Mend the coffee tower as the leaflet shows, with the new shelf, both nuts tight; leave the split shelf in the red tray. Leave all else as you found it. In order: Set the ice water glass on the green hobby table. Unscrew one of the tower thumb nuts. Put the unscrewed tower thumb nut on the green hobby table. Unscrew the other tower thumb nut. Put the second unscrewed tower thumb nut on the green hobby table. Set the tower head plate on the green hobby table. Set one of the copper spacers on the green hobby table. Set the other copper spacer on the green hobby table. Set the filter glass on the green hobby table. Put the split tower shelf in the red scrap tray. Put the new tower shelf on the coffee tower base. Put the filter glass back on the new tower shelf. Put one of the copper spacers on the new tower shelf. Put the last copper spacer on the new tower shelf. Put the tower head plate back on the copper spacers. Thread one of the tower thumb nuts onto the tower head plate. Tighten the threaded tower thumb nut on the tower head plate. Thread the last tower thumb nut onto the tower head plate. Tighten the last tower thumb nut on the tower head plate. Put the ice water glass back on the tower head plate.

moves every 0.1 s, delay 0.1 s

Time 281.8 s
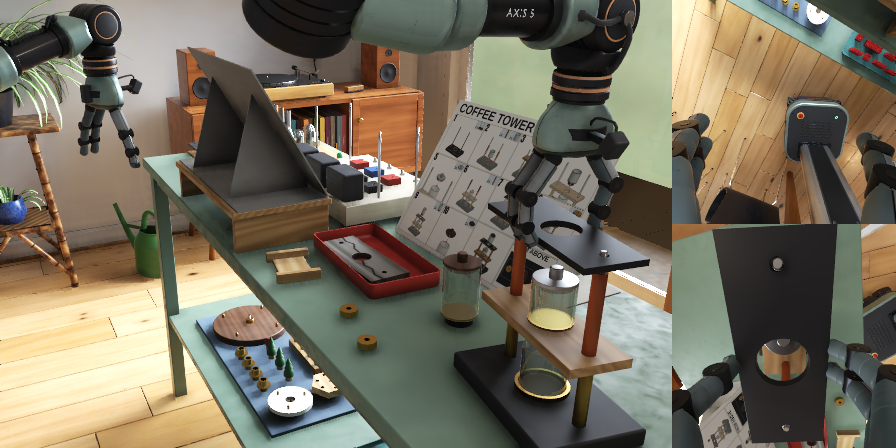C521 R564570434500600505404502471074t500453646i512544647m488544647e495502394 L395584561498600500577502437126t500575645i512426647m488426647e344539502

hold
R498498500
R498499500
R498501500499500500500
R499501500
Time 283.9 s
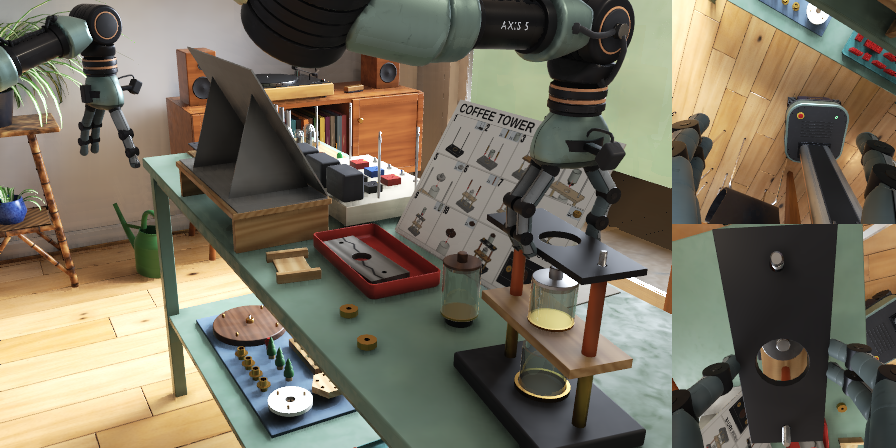C521 R564573434501600503404501471074t500453646i512544647m488544647e495504397 L395584561498600500577501437126t500575645i512426647m488426647e344539502

R498500500t500498500i500502500m500502500
hold
Rt500498500i500502500m500502500
Rt500489500i500511500m500511500
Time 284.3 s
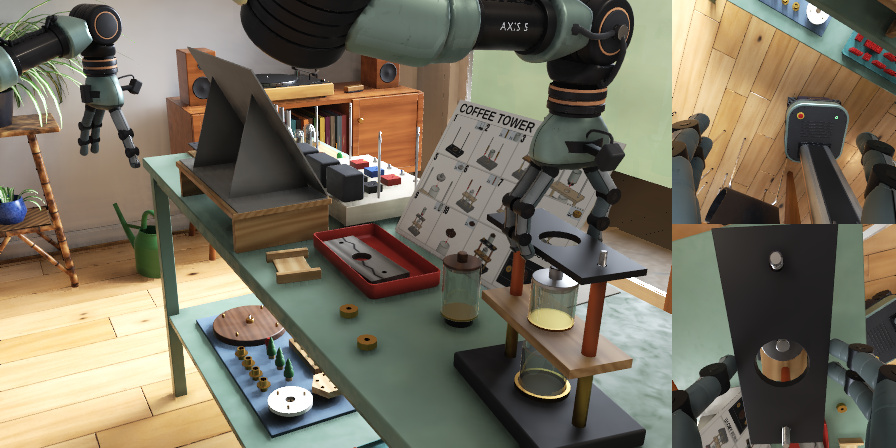C521 R564574434501600502404501471079t500450645i512546647m488546647e495505397 L395584561498600500577501437126t500575645i512426647m488426647e344539502

Rt500489500i500511500m500511500
Rt500493500
Ri500504499m500504499
hold
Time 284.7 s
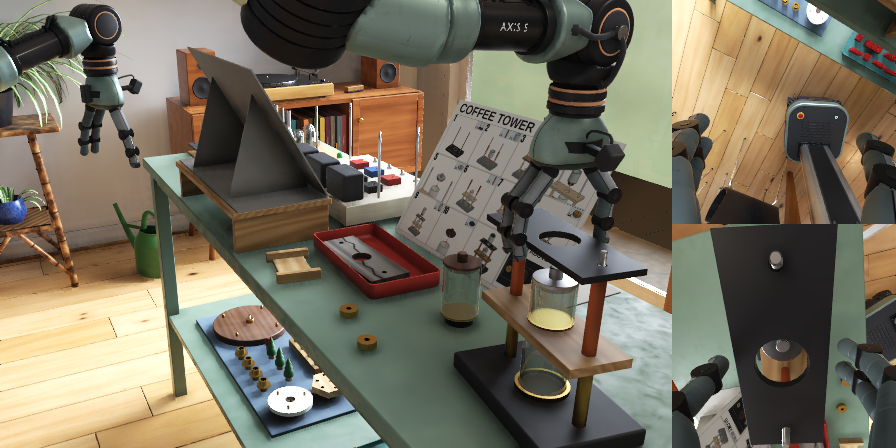C521 R564574434501600503404501471099t500440646i512557647m488556647e495505397 L395584561498600500577501437126t500575645i512426647m488426647e344539502

hold
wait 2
R499496500
R499491499
R499484499
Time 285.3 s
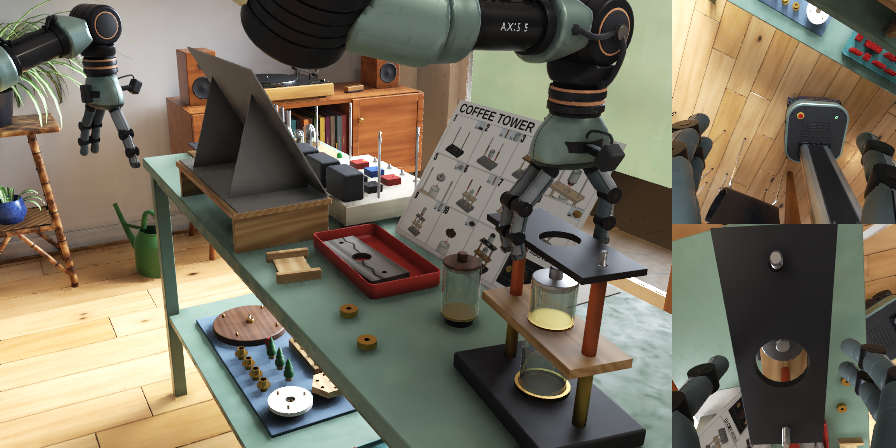C521 R564573434501600503404501471101t500441646i512558646m488558646e495504397 L395584561498600500577501437126t500575645i512426647m488426647e344539502

R498477500499500500500
R497479501499501500500
hold
R498497500
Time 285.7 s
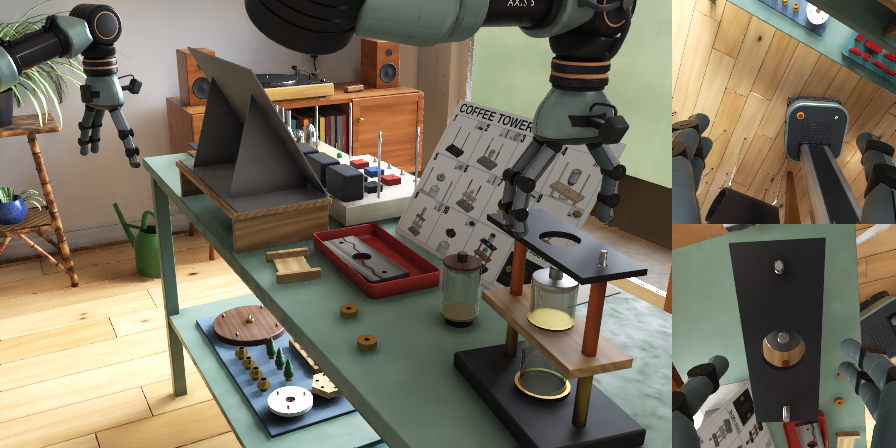C521 R564566434501600502404501471101t500441646i512558646m488558646e496501394 L395584561498600500577502437126t500575645i512426647m488426647e344539502

hold
hold
hold
R494496503
